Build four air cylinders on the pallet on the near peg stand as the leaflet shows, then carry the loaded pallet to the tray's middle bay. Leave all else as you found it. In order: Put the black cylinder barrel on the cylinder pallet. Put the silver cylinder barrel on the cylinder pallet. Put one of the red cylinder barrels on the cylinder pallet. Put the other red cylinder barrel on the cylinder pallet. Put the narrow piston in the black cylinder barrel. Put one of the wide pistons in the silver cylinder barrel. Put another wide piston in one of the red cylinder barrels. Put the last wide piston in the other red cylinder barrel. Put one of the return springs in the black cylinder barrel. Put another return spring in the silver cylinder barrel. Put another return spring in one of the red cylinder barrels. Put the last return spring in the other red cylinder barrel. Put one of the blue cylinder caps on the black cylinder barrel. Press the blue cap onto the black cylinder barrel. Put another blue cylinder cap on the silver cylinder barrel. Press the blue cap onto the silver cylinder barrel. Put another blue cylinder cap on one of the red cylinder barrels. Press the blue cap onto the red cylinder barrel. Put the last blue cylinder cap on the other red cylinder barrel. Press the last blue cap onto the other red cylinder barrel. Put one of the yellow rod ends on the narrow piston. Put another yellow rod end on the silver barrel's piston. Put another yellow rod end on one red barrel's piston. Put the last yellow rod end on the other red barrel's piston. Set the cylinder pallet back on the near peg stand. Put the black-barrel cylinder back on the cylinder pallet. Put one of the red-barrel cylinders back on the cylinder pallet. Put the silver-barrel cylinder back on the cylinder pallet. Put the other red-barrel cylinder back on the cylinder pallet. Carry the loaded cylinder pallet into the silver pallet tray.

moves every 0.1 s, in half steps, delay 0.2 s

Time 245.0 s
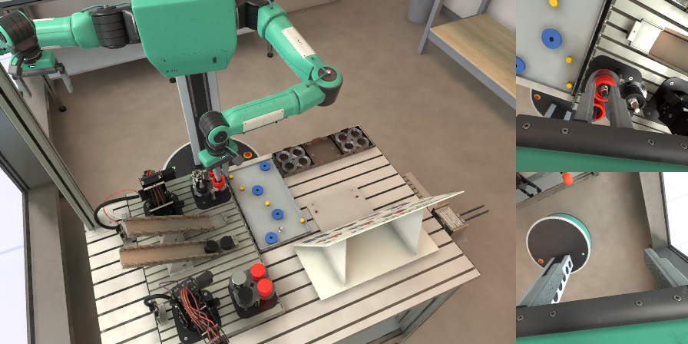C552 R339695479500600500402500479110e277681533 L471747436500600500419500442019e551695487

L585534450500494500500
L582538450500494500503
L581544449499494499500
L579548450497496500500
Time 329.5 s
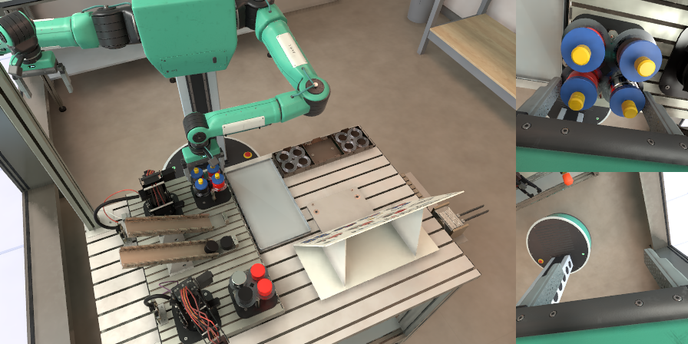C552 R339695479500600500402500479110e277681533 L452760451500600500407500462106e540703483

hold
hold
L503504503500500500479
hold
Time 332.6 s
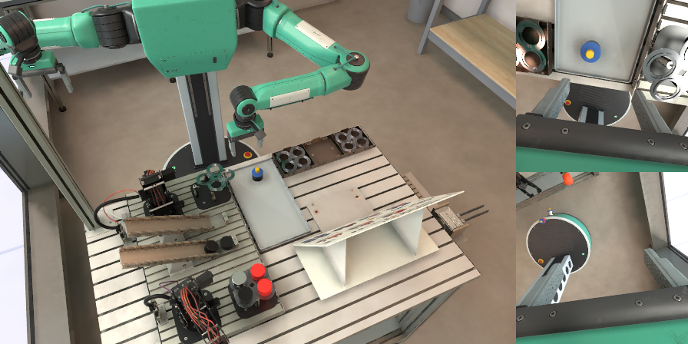C552 R339695479500600500402500479110e277682533 L487749468500600500407500462085e572696506

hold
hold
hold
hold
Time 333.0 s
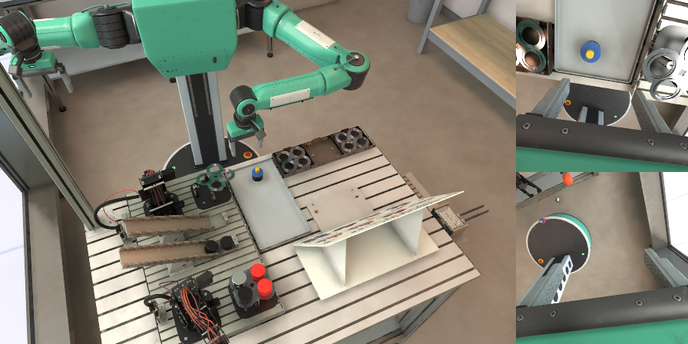C552 R339695479500600500402500479110e277682533 L487749468500600500407500462085e572696506

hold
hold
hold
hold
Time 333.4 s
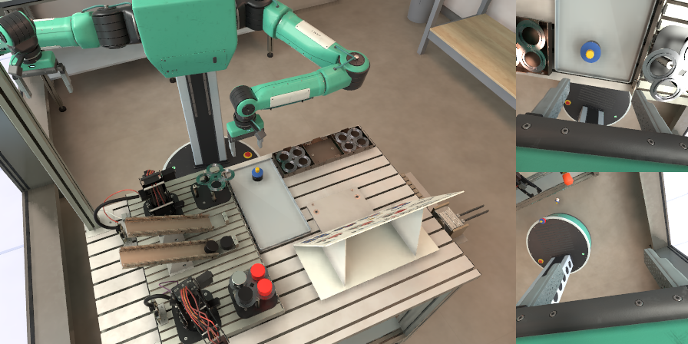C552 R339695479500600500402500479110e277682533 L487749468500600500407500462085e572696506

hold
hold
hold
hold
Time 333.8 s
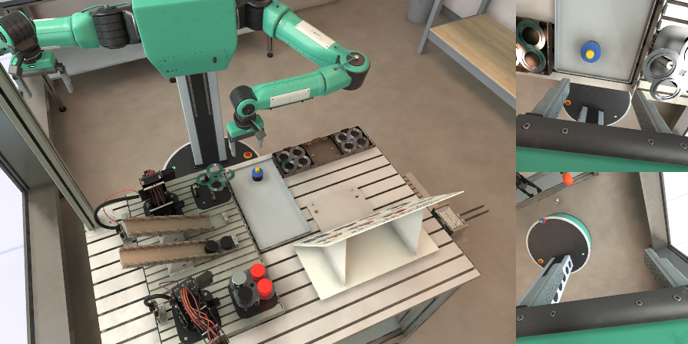C552 R339695479500600500402500479110e277682533 L487749468500600500407500462085e572696506

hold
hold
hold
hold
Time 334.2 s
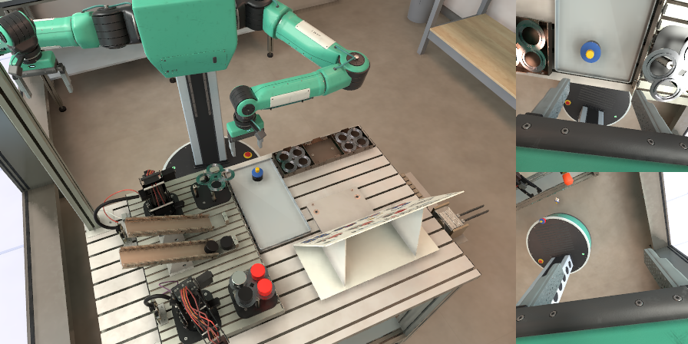C552 R339695479500600500402500479110e277682533 L487749468500600500407500462085e572696506

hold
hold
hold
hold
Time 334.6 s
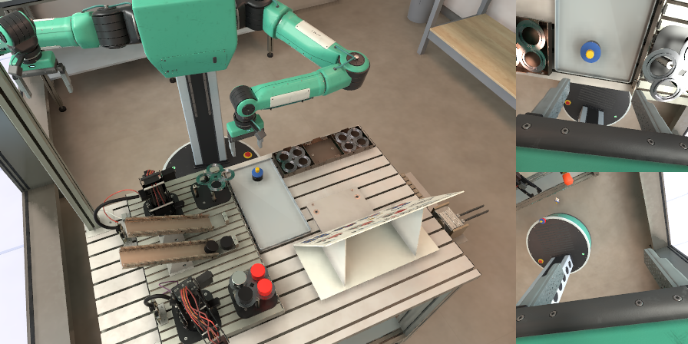C552 R339695479500600500402500479110e277682533 L487749468500600500407500462085e572696506

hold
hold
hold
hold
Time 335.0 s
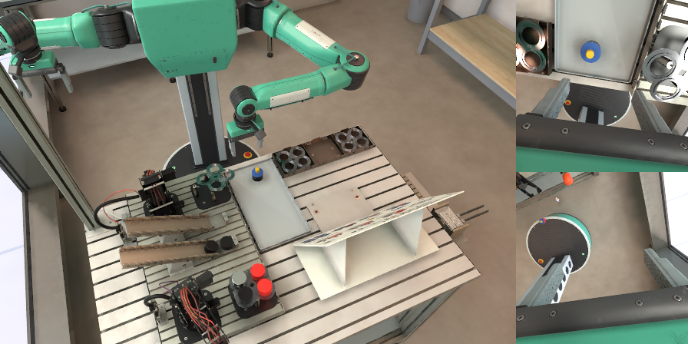C552 R339695479500600500402500479110e277682533 L487749468500600500407500462085e572696506

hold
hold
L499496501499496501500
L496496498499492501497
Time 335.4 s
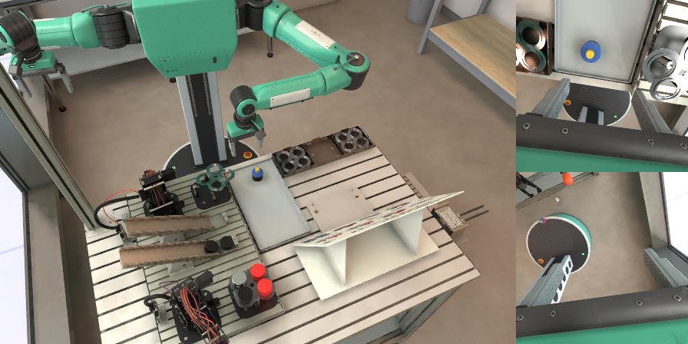C552 R339695479500600500402500479110e277682533 L487749468500600500407500462085e572696506

L490496495500486503500
L485498492500478503500
L481498488500470503500
L478498485500466503495
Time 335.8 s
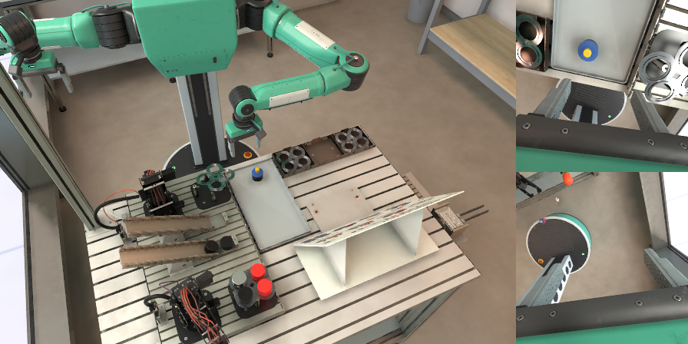C552 R339695479500600500402500479110e277682533 L484749466498600499412498452082e571697504

L476498487498464504500
L476500487498464504497
L476500487498464504500
L475500485498464504500
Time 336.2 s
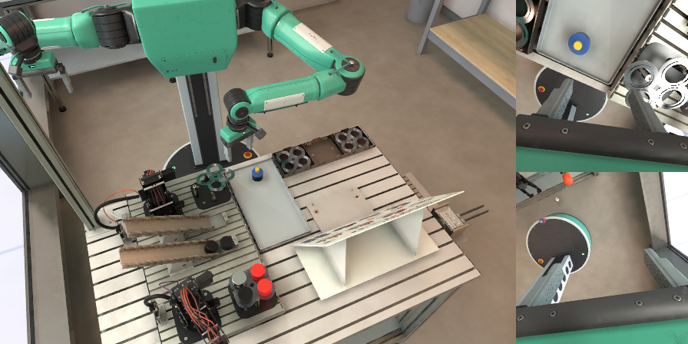C552 R339695479500600500402500479110e277682533 L479749463496600498428496431074e567699501

L476500484498464504500
L476500484496464504495
L475500485496464504500
L476502487497464503497
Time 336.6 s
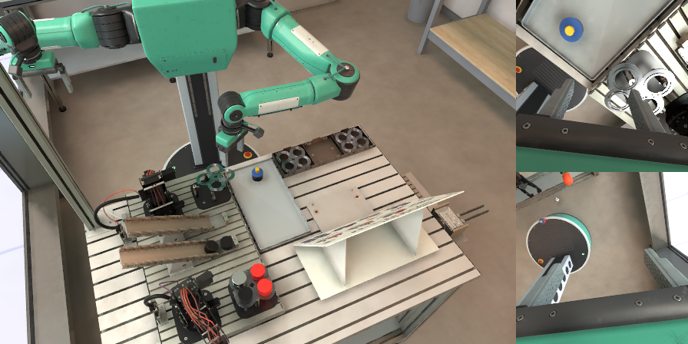C552 R339695479500600500402500479110e277682533 L474749459494600496449493414069e563701498

L478502485497464503500
L476502484497464503497
L476502484496464504500
L478504485496464504497
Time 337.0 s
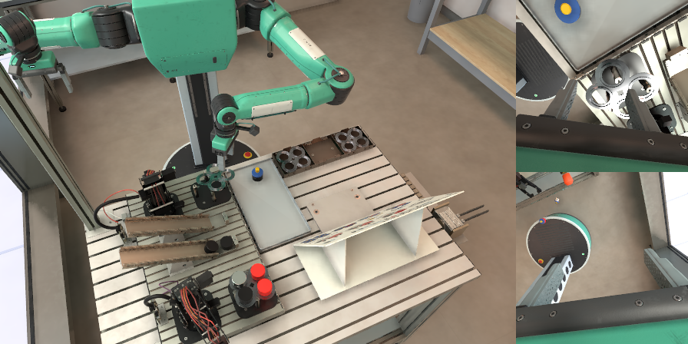C552 R339695479500600500402500479110e277682533 L468750455494600492474491404063e558703494

L478506485496464501500
L478506485496466501500
L481506488496470501500
L486508491497476503500
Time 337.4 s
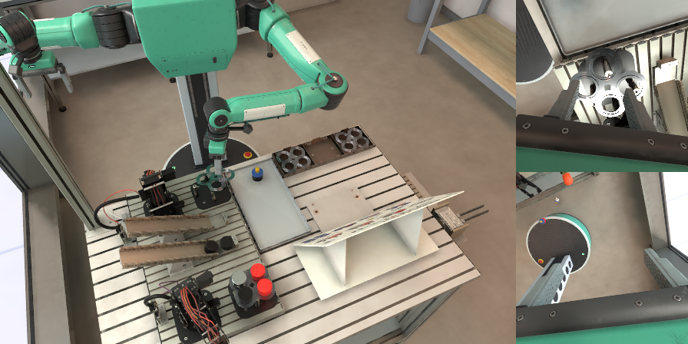C552 R339695479500600500402500479110e277682533 L463751451495599488501488401060e553706491

L492510494499484501500
L497508497497490500497
L500504500497496500497
hold
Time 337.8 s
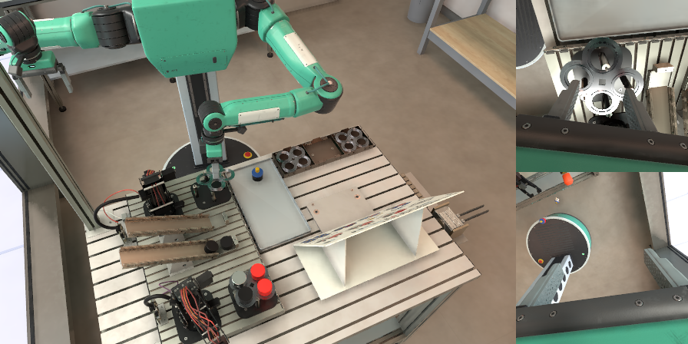C552 R339695479500600500402500479110e277682533 L461753449496599486515487402058e550707490

L500498503500500500500
hold
hold
hold
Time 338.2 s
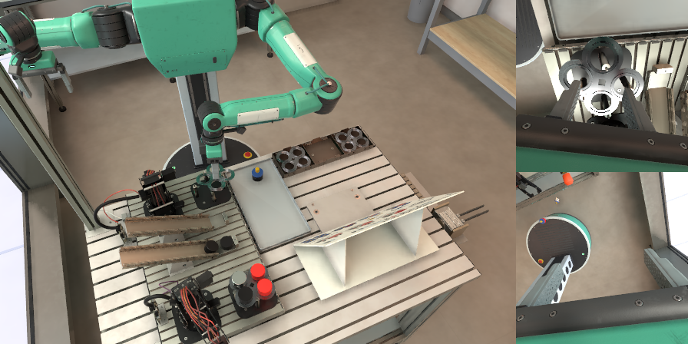C552 R339695479500600500402500479110e277682533 L461754449496599485515486402057e550708490

L503510500
L501522499501500501500
L500532497
L500532497500500500500
L500526497
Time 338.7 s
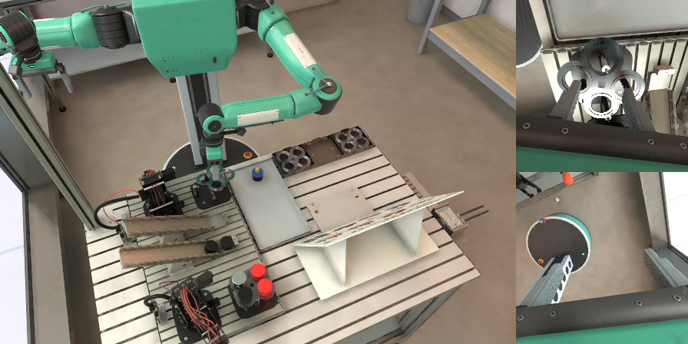C552 R339695479500600500402500479110e277682533 L461757449495599486515487402057e550710491

L500518500
hold
hold
L501498501500500500478
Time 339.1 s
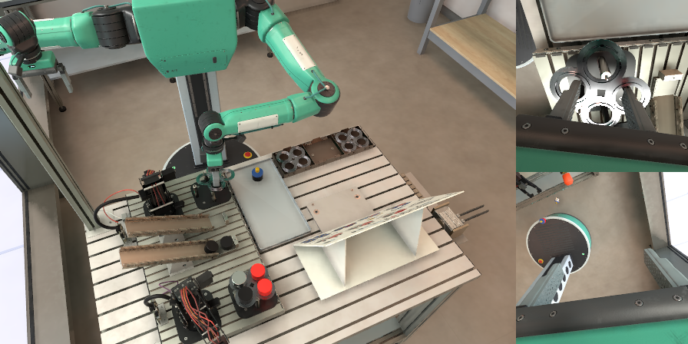C552 R339695479500600500402500479110e277682533 L460762448496599486515487402057e549712491

hold
hold
hold
hold
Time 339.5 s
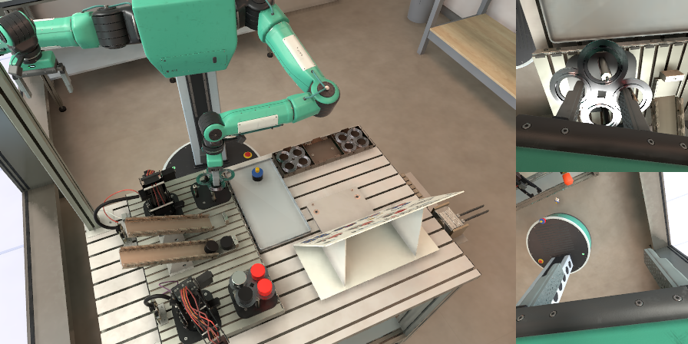C552 R339695479500600500402500479110e277682533 L460762448496599486515487402045e549712491

hold
L501492501
L501486501
L500480503
L500478503
L500476503500502500500
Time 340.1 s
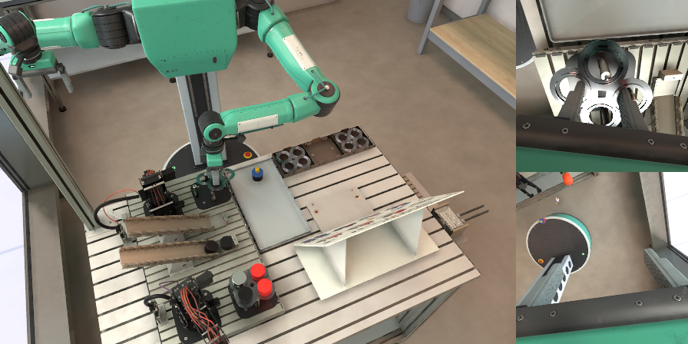C552 R339695479500600500402500479110e277682533 L460761448496599486515487402045e549711491

L499478501500506500500
L497486500503514500500
L496492498504520499500
L493494496506526497500
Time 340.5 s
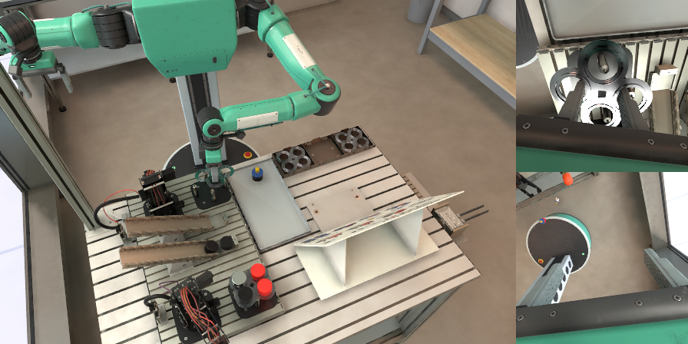C552 R339695479500600500402500479110e277682533 L460757448495599487512487402045e549709490

L492496494509532497500
L492498494509536497500
L490500495507536496500
L490500495506536495500
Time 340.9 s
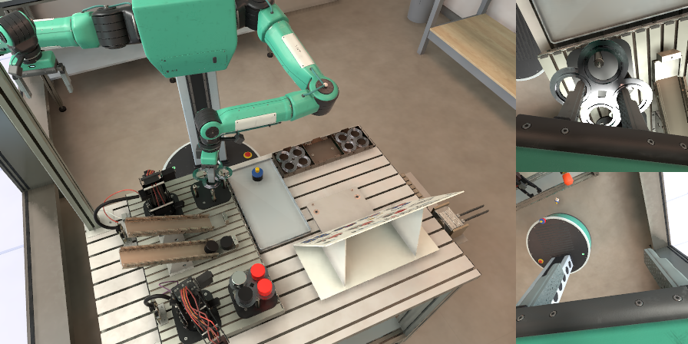C552 R339695479500600500402500479110e277682533 L458756446495600493491493401045e546706487

L492500494506534495500
L492500494504528496500
L494502497504522496500
L497502500503516497500
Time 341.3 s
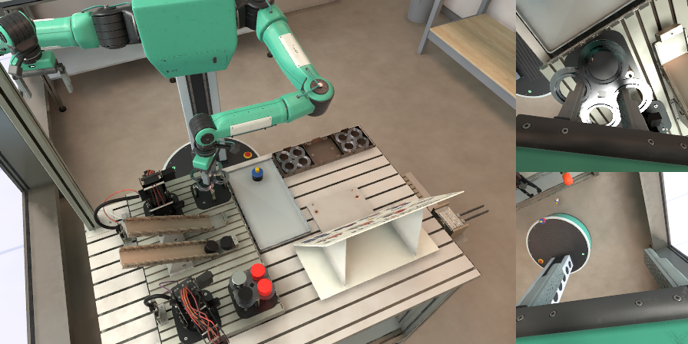C552 R339695479500600500402500479110e277682533 L456757445498600499465498406045e541704484

L500502500501510499500
hold
L501498501
hold
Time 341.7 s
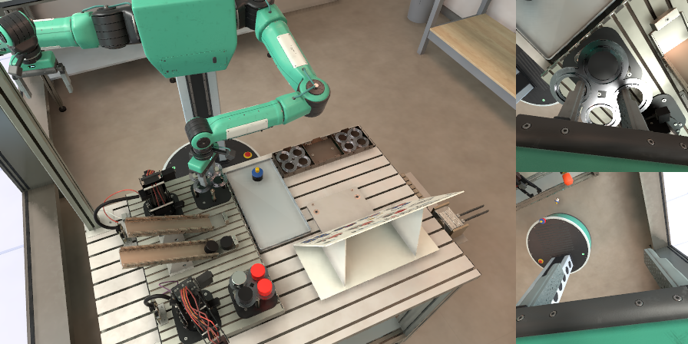C552 R339695479500600500402500479110e277682533 L455758444500600501455501411045e540704483

hold
L501500501
L501506501
L501508504
L501508504
L503510503
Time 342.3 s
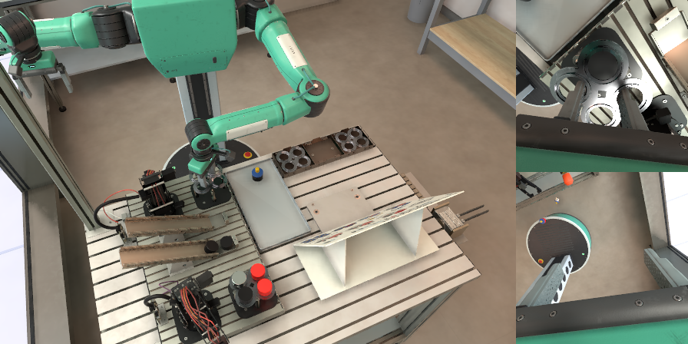C552 R339695479500600500402500479110e277682533 L455759444500600501455501411045e539705483

L501510501
L501510501
L500508503
L503508503
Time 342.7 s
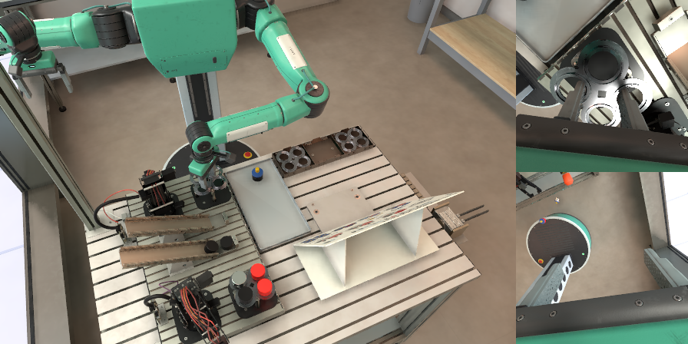C552 R339695479500600500402500479110e277682533 L455762444500600501455501411045e539706484

L503506503
hold
L501498501
hold
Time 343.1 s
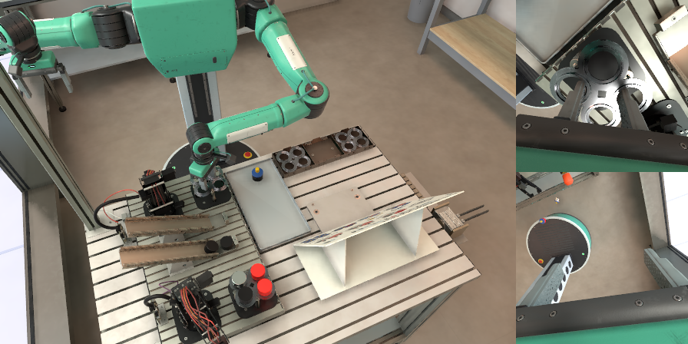C552 R339695479500600500402500479110e277681533 L455763444500600501455500411045e539706484

hold
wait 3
L501498501500502500512
hold
hold
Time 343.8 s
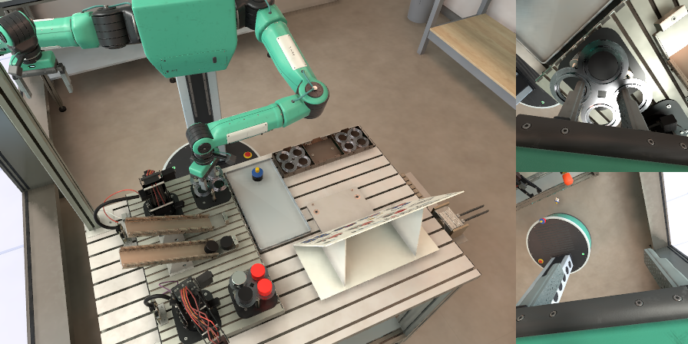C552 R339695479500600500402500479110e277682533 L455763444500600501455501411048e539706484

L501498504
L501494504
L503486503
L503476503
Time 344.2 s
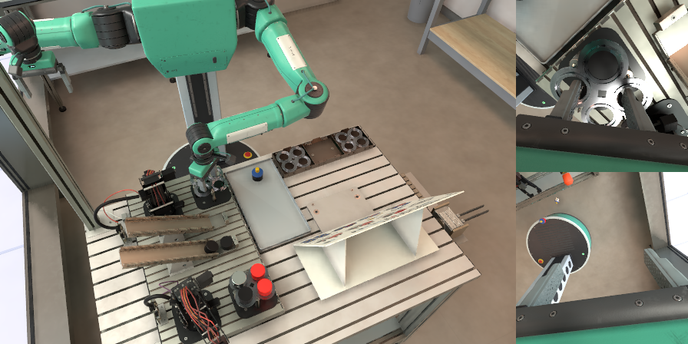C552 R339695479500600500402500479110e277682533 L455763444500600501455501411057e539706484

L507468504500502500500
L518466510500506500500
L539474521499508501500
L560486531499512501500
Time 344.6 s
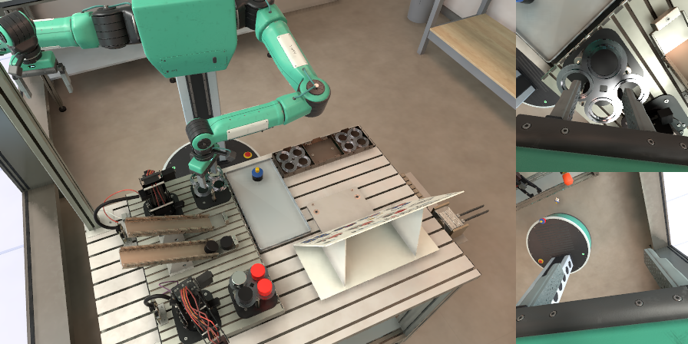C552 R339695479500600500402500479110e277682533 L456757445500600501453501412057e541703484

L577498540500514500500
L586504545500516500500
L589512548500516500500
L589518548500514500500
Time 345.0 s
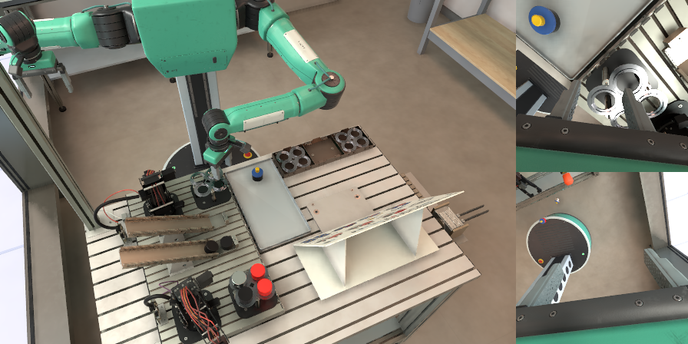C552 R339695479500600500402500479110e277682533 L472756452499600500444500417057e556702493

L586526545500514500500
L579532541501514499500
L561536533501512499500
L540534522500510500500
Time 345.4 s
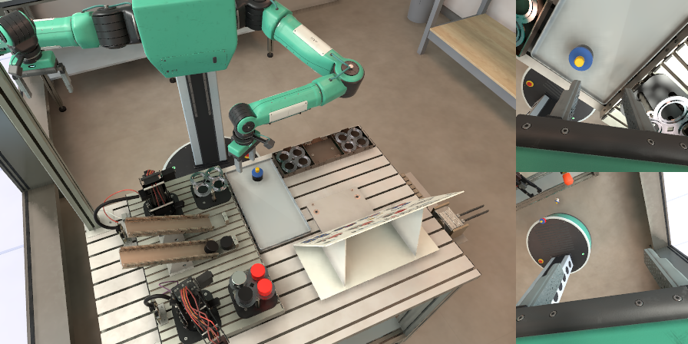C552 R339695479500600500402500479110e277682533 L490761462500600500435500424057e572703507

L522528512
L510518507500502500500
L503506503
L501500501
